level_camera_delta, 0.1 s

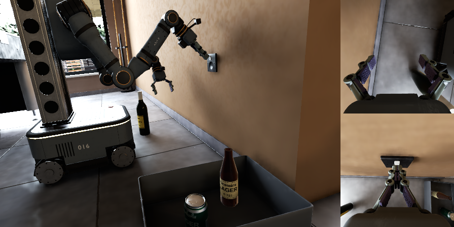R 165 9 1012, 66 72 21, 30 0 -95, 0. L -57 217 1315, 23 87 -44, -89 0 -46, 106. Camera 508, -2 26 96, 100 9 0

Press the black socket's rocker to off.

R504500502500500500500 L500500500
